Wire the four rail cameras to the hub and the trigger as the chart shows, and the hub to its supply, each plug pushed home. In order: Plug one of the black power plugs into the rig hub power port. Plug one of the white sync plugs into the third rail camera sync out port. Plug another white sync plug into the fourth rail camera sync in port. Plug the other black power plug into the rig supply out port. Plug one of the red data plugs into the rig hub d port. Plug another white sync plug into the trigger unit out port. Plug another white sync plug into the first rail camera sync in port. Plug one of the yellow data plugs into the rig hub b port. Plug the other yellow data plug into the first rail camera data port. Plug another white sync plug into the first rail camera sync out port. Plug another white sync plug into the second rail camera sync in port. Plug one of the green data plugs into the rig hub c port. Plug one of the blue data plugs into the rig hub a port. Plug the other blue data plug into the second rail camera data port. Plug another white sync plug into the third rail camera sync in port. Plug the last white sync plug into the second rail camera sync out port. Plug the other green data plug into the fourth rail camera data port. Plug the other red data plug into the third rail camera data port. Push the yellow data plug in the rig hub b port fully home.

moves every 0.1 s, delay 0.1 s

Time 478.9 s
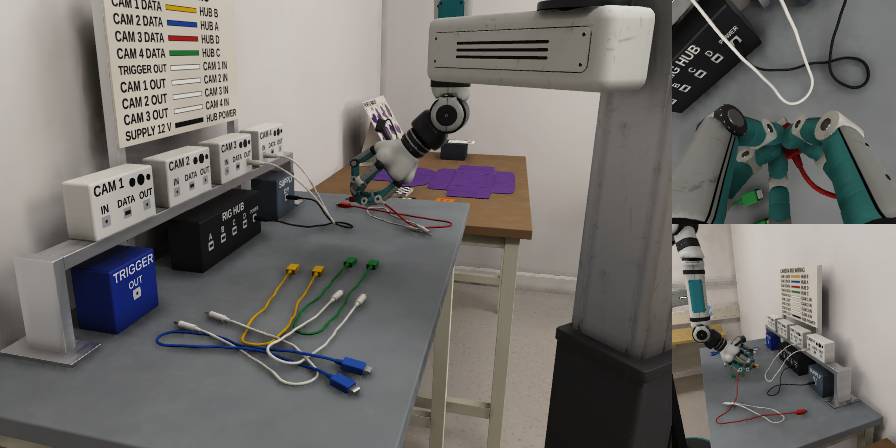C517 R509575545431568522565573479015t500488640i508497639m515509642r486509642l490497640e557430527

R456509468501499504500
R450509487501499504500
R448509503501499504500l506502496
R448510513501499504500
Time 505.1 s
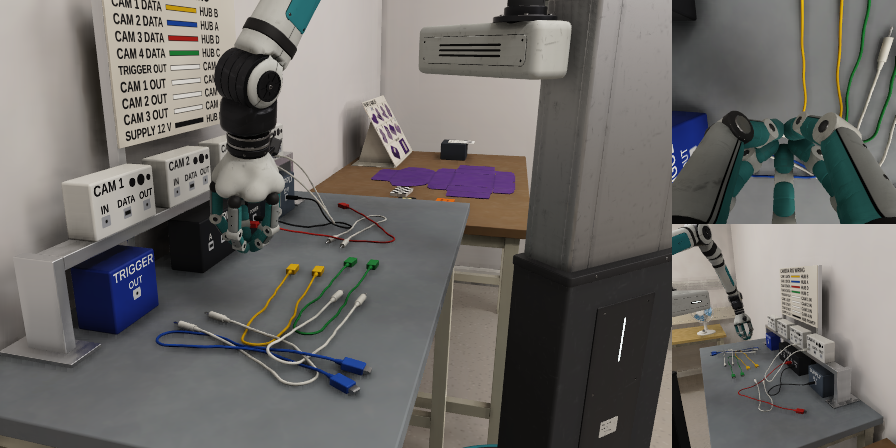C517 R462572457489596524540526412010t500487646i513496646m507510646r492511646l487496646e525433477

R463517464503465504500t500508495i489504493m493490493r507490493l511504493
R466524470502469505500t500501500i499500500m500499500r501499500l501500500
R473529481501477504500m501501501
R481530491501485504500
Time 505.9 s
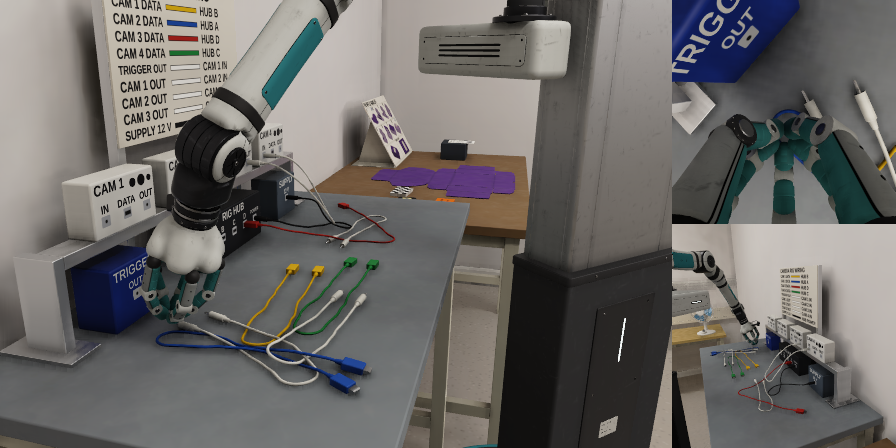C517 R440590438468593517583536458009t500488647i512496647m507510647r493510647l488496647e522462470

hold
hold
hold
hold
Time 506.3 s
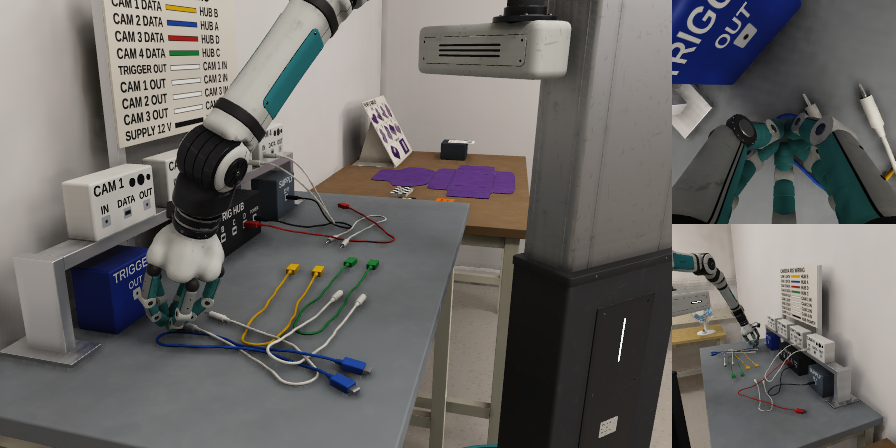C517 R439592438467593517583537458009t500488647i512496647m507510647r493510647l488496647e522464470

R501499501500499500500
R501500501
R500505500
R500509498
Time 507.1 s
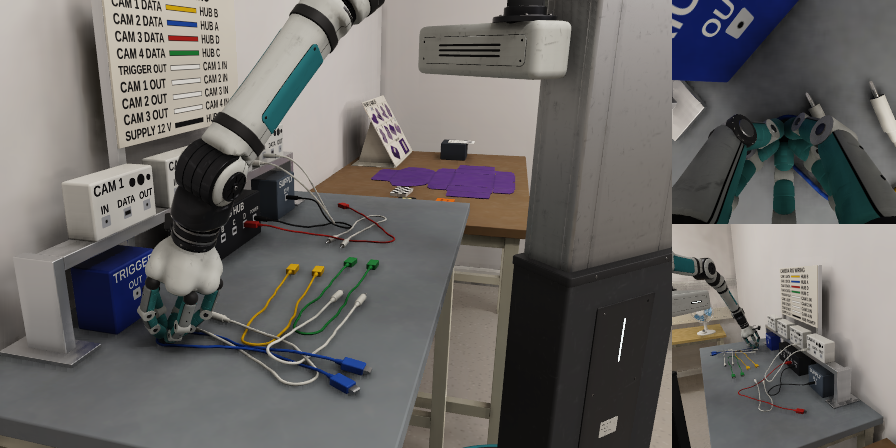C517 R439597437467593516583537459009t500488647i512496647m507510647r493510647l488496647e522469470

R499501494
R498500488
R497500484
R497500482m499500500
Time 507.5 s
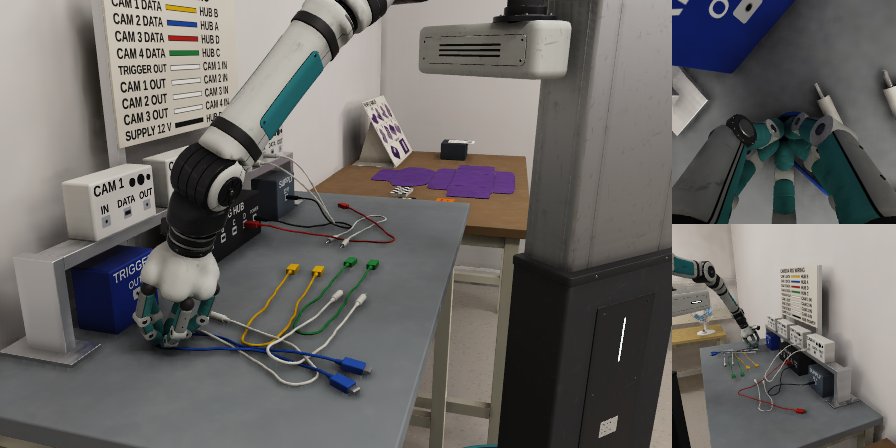C517 R438598434467593516583537459008t500488647i512496647m507509647r493509647l488496647e523473469

R497500482
R498499484499500500500
R501492496498501498500
R504484510497502495500t500499500i501500500m500502500r499501500l499500500
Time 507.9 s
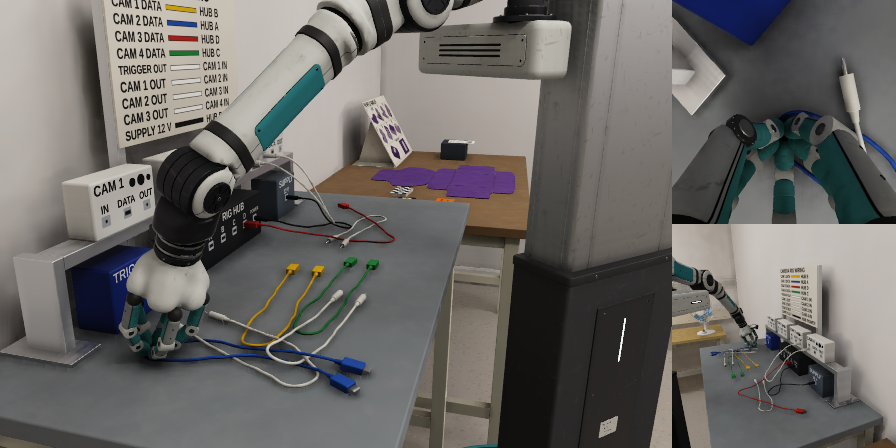C517 R437598426467593516584536459008t500488647i512496647m507509647r493509647l488496647e526483468

R506479522495503491500t500496500i504499500m502504500r497504500l496499500
R508482528493504487500t500500499i500500499m500501500r499501500l499500500
R508490531492504486500t500497500i503499500m502503500r498503500l497499500
R508497530493502487500t500499500i501500500m501501500r499501500l499500500
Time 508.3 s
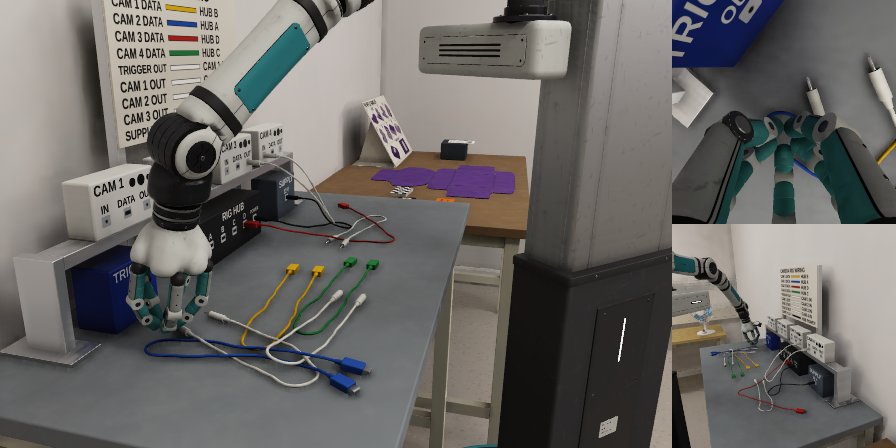C517 R439591435482598510585521452013t500486647i513495647m508511647r491512647l486495647e521469472

R507501525495501491500t500495500i505499500m503504500r498503500l496499500
R505502520496501494500t500499500i501500500m501501500r499501500l499500500
R503502514498500496500t500497500i504499500m502503500r498503500l496499500
R500500510499500498500t500494500i506498500m504505500r496505500l494498500
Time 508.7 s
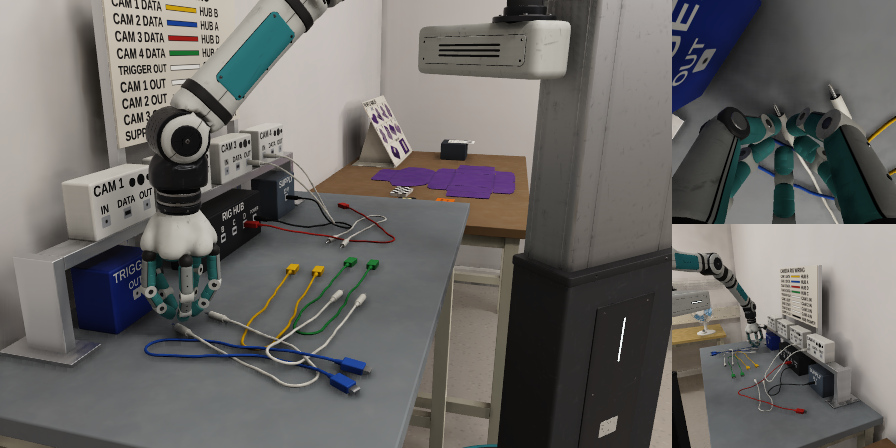C517 R442592444494600503586506450019t500482647i516495647m510514647r490514647l484495647e517464479

R500500505t500491500i509497500m506508500r494508500l491497500
Rt500489500i511496500m507509500r493509500l489496500
Rt500490500i510497500m506509500r494509500l490496500
hold
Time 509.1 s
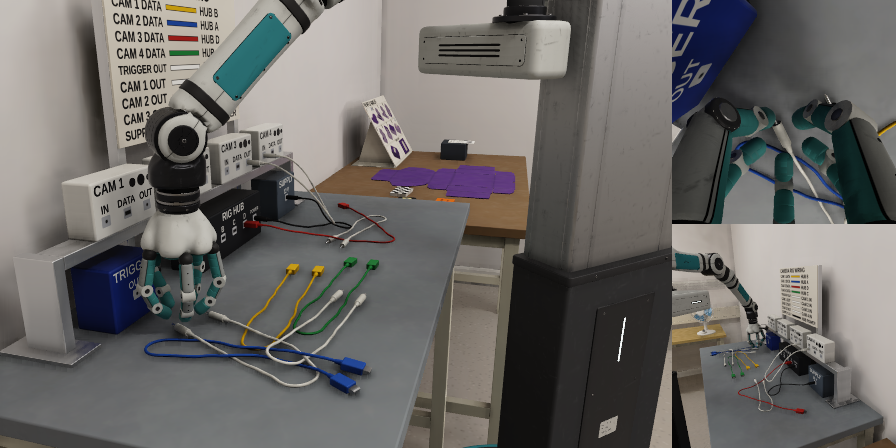C517 R441592446495600502586505450039t500472647i526492647m516522647r484522647l474492646e516465480

Rl496499500
hold
hold
R501499502
hold
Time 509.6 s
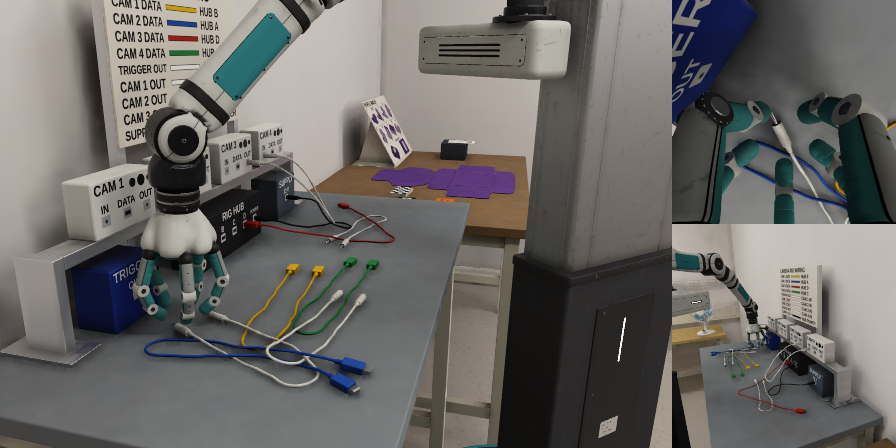C517 R441592446495600502586505450049t500467647i531490647m519527647r481526647l469490646e516465480

hold
hold
R502502496500508500500t500504500i497501500m498497500r502497500l503501500
R503507491500516500500t500506500i495501500m497495500r503496500l504501500
R503511490500516500500r503496500l504501500
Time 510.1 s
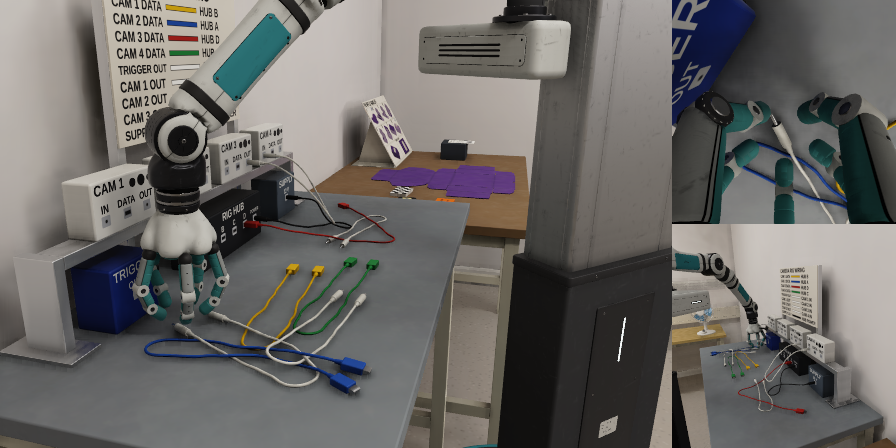C517 R441592445495600502584505446048t500468647i530490647m519526647r481526647l469490646e516465480

R502511493500511500500t500506500i495501500m497495500r503496500l505501500
R502508497500506500500i495502500m497496500r503496500l505502500
R501504500t500503500r502496500l505502500
R500502501t500502499i498501499m498498499r501498499l502501499
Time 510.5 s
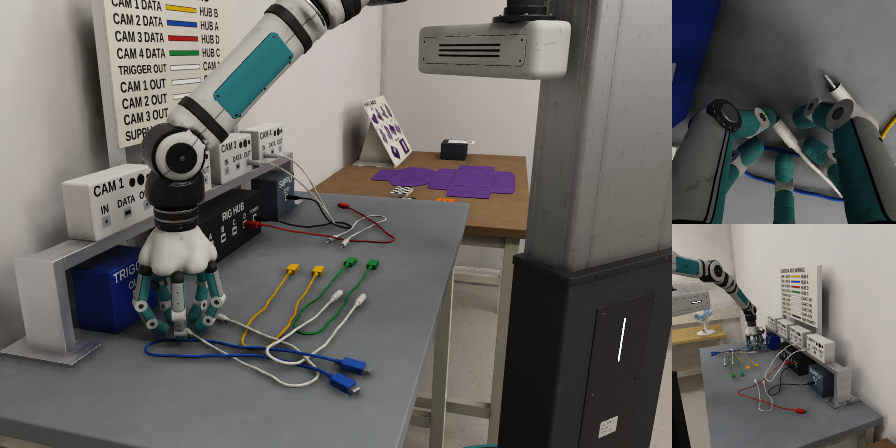C517 R442597442496600504573505432035t500475647i525492647m515521647r485521647l475492647e517473478

R501503502t500502499i499501499m499498499r501498499
R501503503t500501500i499500500m500499500r500499500l501500500
R500503504m500499500
Rm499499500
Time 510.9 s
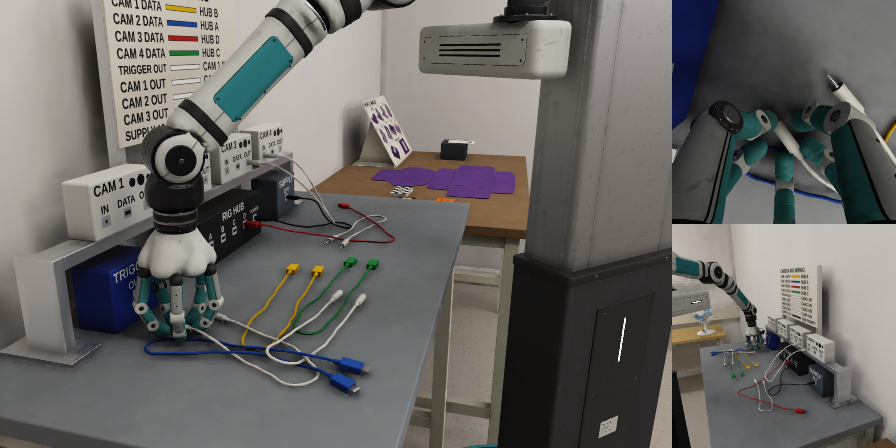C517 R442598442496600503573505432030t500477646i522493646m514518646r487519646l477493646e517474479

hold
Ri499501499r500498500
R502503503500500500500t500501499
hold
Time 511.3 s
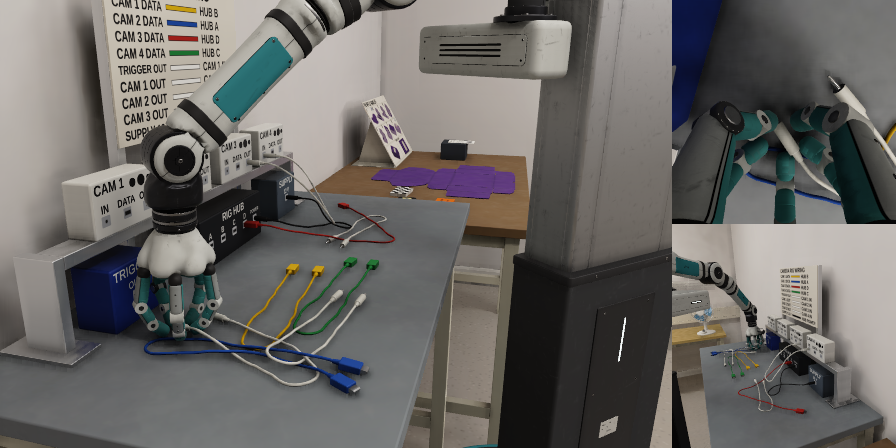C517 R441598442496600503573505432030t500478647i522493646m513518647r487520646l478493646e517475479

hold
hold
R502501504
R501500504
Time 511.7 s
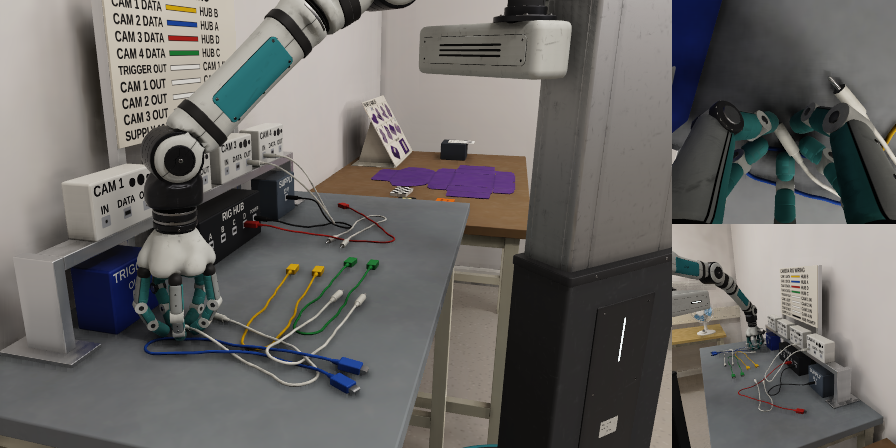C517 R441598442496600502573505432029t500478646i521494646m513518646r488519646l478493646e517475479

R500500505
R501500505
R501501504
R502502503
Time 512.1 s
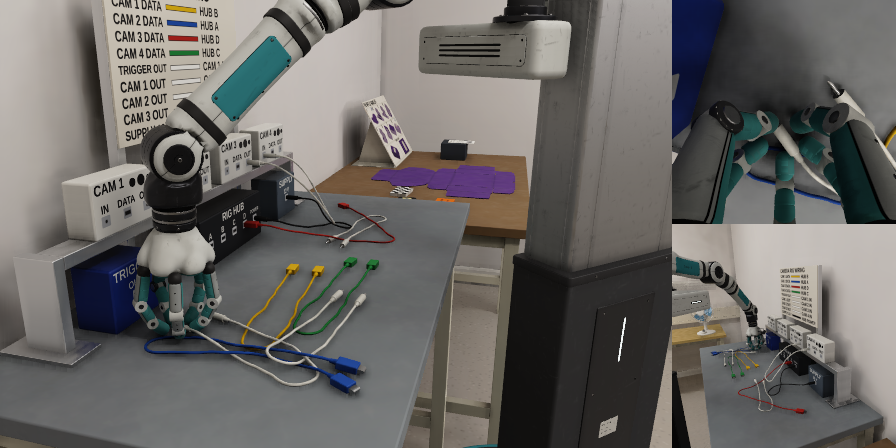C517 R441598443496600503573505432029t500478646i521494646m513518646r487519646l478493646e517474479

hold
R502502502
hold
hold
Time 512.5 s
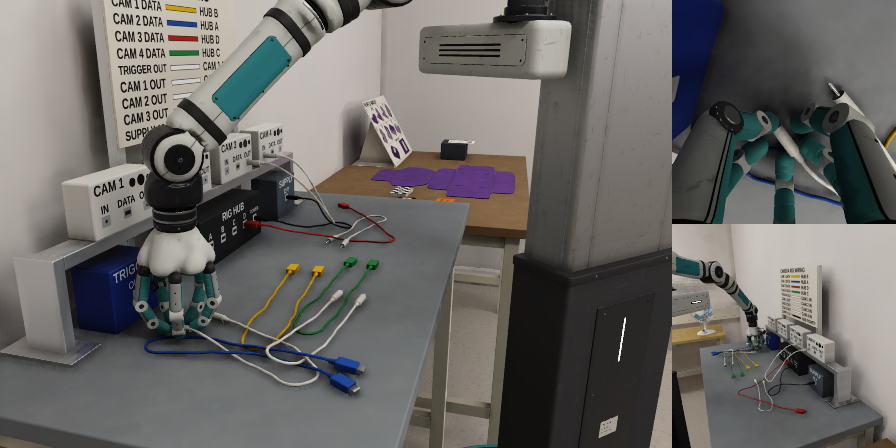C517 R441598443496600503573505432028t500478646i521494646m513518646r487519646l478493646e517474480

hold
hold
R503501502505500504500t500503500i496501499m497496498r502496499l505502498
R504499501508500508500t500504499i494502498m496494497r503494498l507502497
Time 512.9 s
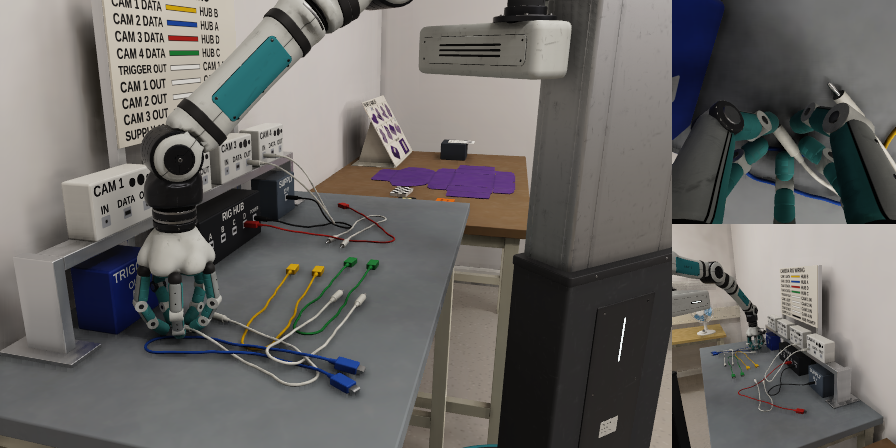C517 R441598443496600503573505432028t500478646i521494646m513518646r487519646l478493646e517474480

R504499501506500507500t500501499i497500499m498497498r502497499l503501498
R502499502503500503500t500495501i505498501m502504501r498503501l495499501
Rt500491501i510497502m504509501r496507501l491497502
Ri509497502m504509502r496508502l491497502
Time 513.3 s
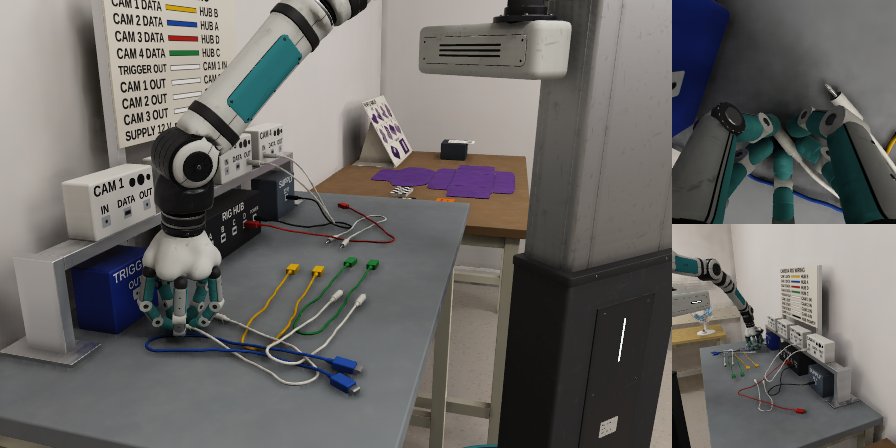C517 R441597444488599510572516433024t500480645i518494645m513515645r487516645l482494644e518471476

Rr495508502l495498501
Rt500498501m502502501r496507503
Rt500496500i504499500m503503500r493511502l496499500
R501499500t500494500i506498500m504505500r492513502l494498500
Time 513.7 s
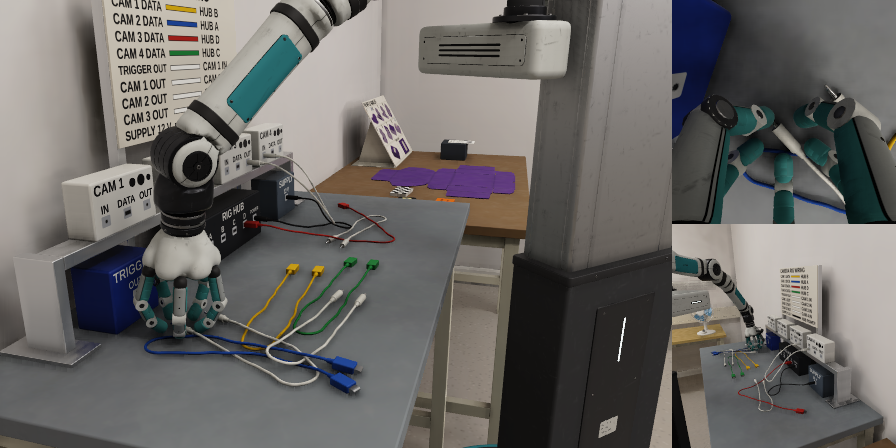C517 R441597444488599511572516433038t500472646i526491646m516523647r485520645l474491646e518471476

Rt500495500m503504500r491514503
Rr492512503
hold
Rt500498500i502499500m501502499r493510502l498499500
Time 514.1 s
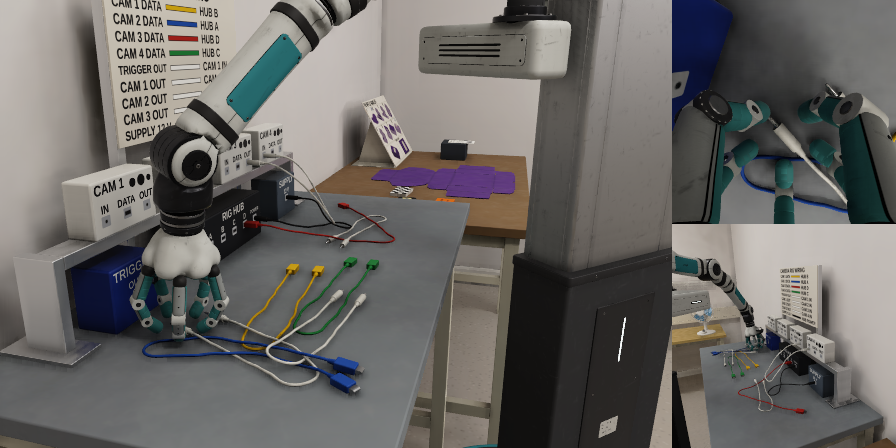C517 R441597444488599511572516433051t500467646i532490646m519527647r480527645l468490646e518471476

Rt500495500i505498500m503505500l495498500
Rt500495500
hold
Rr497504501
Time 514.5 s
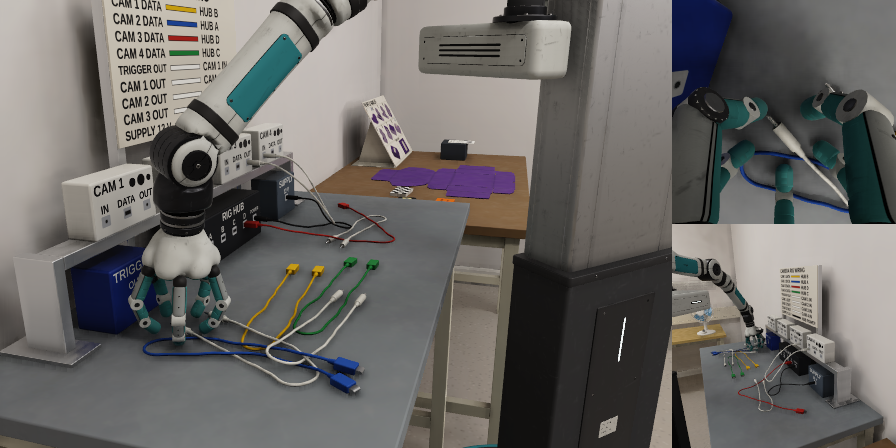C517 R441597443488599511572516433061t500462646i536488646m522530647r476533646l464488646e518471476

R501500501m501501500
R501499501r498503501
R501496501m501501500r498502501
R501492501t500502500i499501500m499498500r499501501l501501500
R500489501498500498500t500503500i497501500r503496500l503501500
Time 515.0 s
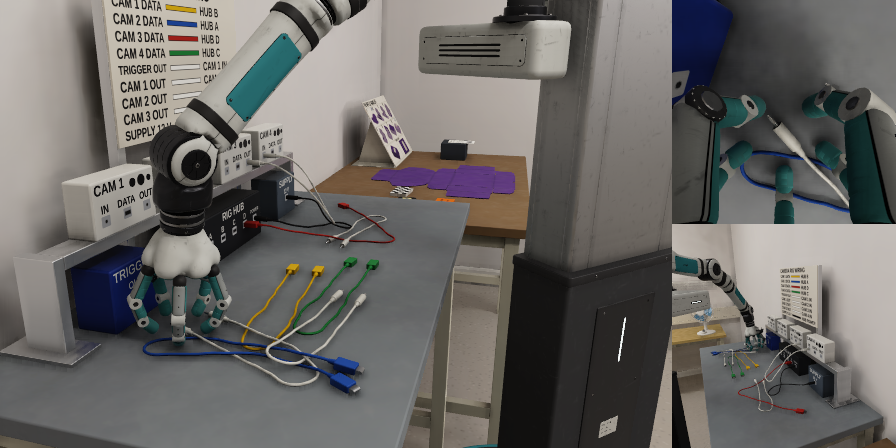C517 R441597444488599511572516433065t500461647i537488647m523532647r475535647l463488646e518470476

R499488502495500495500t500504500i496502500m497496500r504495499l504502500
R499490503494500494500t500505500i495501500m497496500r504494499l504501500
R499491502495500495500i496501500r503495499l504501500
Rr503496500
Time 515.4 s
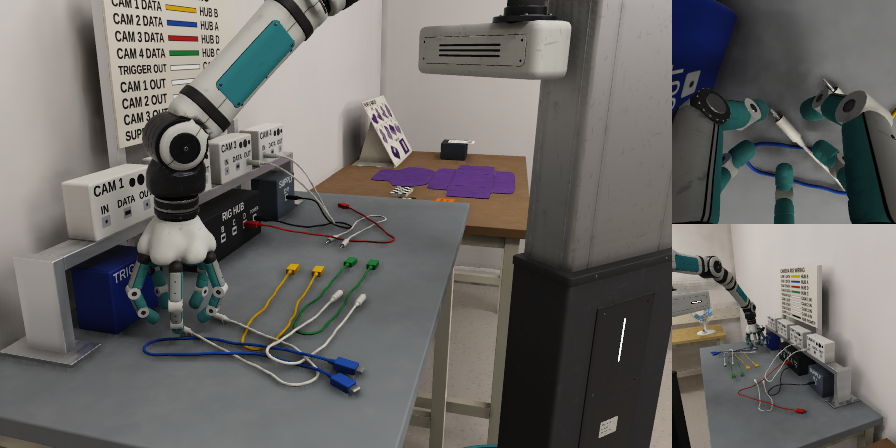C517 R441593444493600505573508432056t500465646i533489647m520528647r478531647l466489646e517468478

R500497501t500502499i497501499m498497499r502497499l503501499
Rt500506498i492503497m495493497r504494497l507503497
Rt500499500i500500501m501500500r501499500l500500501
Rt500498501i502499501m502502501l498500501
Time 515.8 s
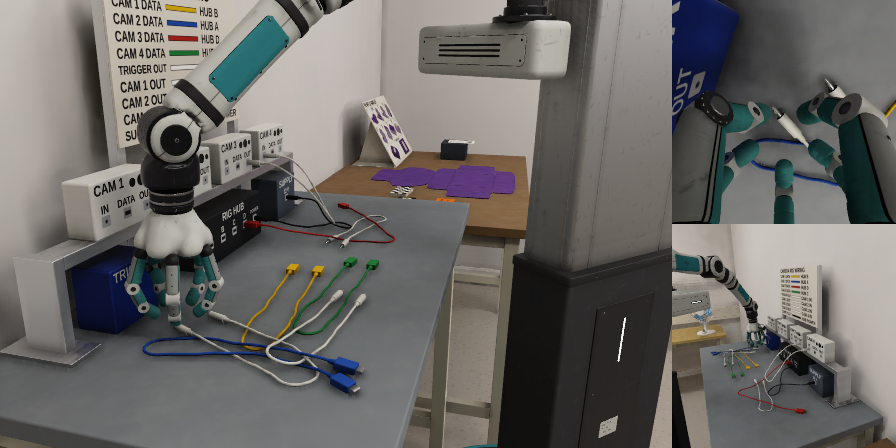C517 R440591444496600503573505432046t500469646i529490646m518524646r481526645l471490645e516467479

hold
R501500502501499501500t500500501i499501501m500500501l501500501
R498502505506497507500t500504500i496502500m497497500r502497500l504501500
R494504509512495513500t500505500i495502500m497496500l505501500
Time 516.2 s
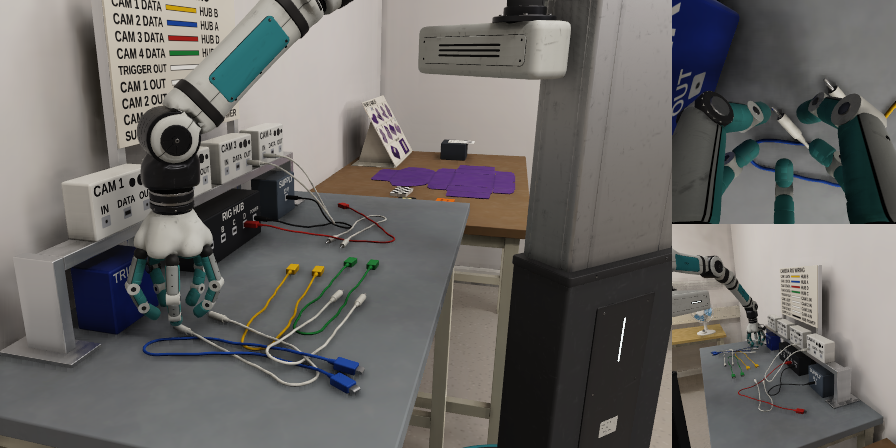C517 R440592444495600504573506432049t500468647i530490647m519526647r481526646l469490647e516467479

R494509507511495513500t500505500m497496500r502496501l504501500
R496513505507497509500t500501500m499499500r500499500l501500500
R499511503504498505500t500504499i493502498m496495498r503495498l506502498
R501506501t500501500i499500500m500499500r502498500l501500500
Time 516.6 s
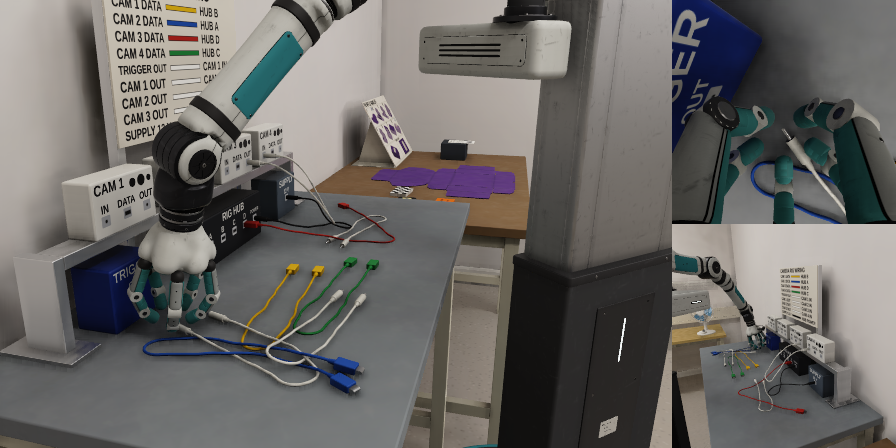C517 R437596447479596517575526439040t500473647i526492647m516522647r483523647l474491647e518469476

R502501500500500501500i501500500
R504500499m501502501
R508500495t500499500r499502501l499500500
R512500490m501503501
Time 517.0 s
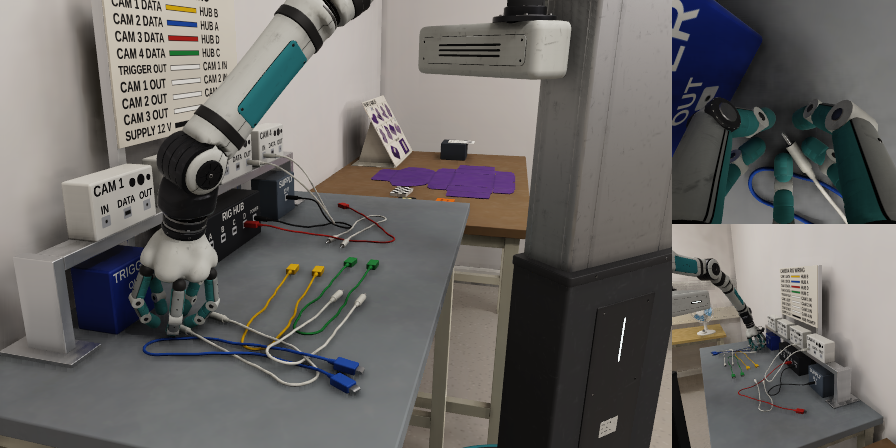C517 R438597447477596518575529440034t500474647i525492646m515520646r485520646l475492647e519470475

R514499487
R513499488m501504501r499503501
R507497495r499504501
R501496502499500499500m501503501
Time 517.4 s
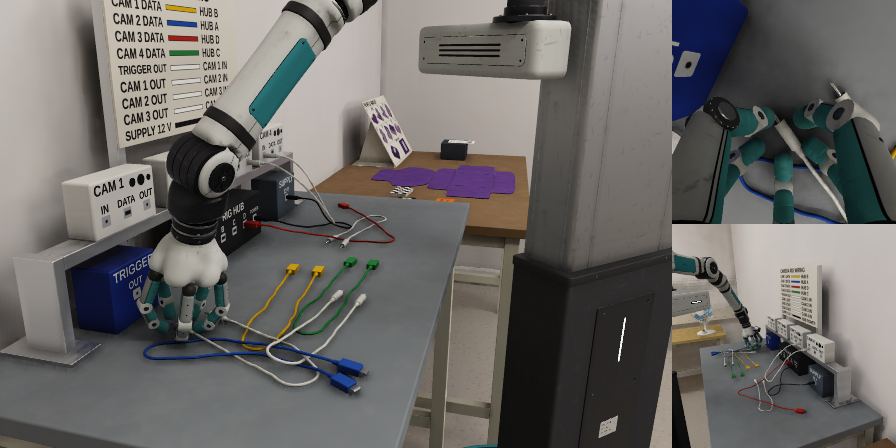C517 R442597442477596518575529440036t500473646i525492646m515520646r485520646l475492646e521468472

R497492505497500496500m501501501r499502501
R496489506494500493500t500498500i502499500m501501500r499501500l498499500
R495487508492500490500t500494500i505498500m503503500r497503500l494498500
R496488509491500489500i505498500
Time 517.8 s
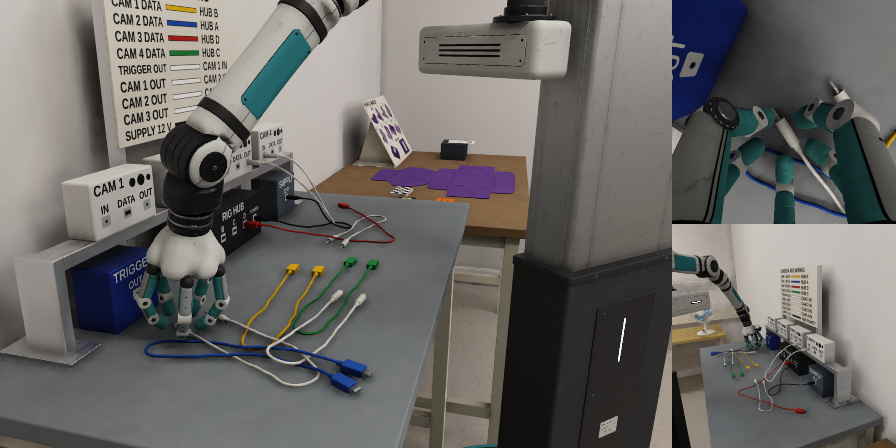C517 R442595443483598514576522439040t500473646i526492646m516523647r484523647l475492646e519466474

R497491507493500491500
R499496504495500494500i502499500
hold
hold
